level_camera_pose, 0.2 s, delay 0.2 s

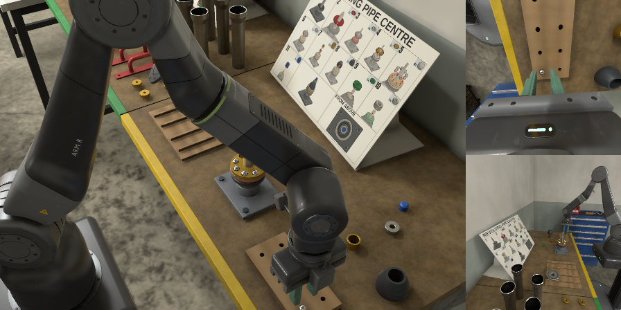R 104 748 445, 0 100 1, 87 0 49, 26. Base. Camera 809, -1 69 72, 100 2 0
R526687361500600501587500549026 B500500500

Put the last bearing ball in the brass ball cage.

R526694359500600500587500549026
